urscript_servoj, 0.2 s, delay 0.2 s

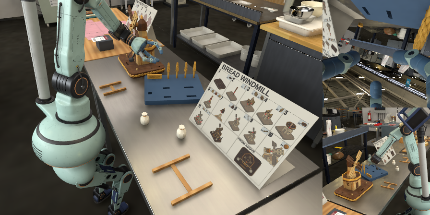R joints -18 3 128 -77 70 57, 399 -103 181, 34 -83 -44, 94 29 17, 51, tips 0 -33 146, 29 17 147, -29 16 147. Torso joints 230. Base. Camera -358 -878 690, 56 55 -61, 70 -71 0
servoj([-0.3168, 0.0452, 2.2370, -1.3516, 1.2217, 1.0033])
rq_move(164)
set_thumb([0.000, -0.033, 0.146])
set_index([0.029, 0.017, 0.147])
set_middle([-0.029, 0.016, 0.147])
set_torso([0.230])
set_base([0.000, 0.000, 0.0000])

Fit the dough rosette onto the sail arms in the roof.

servoj([0.0164, 0.1537, 2.0812, -1.3075, 1.0137, 0.7549])
rq_move(163)
set_base([0.000, 0.000, -0.0001])
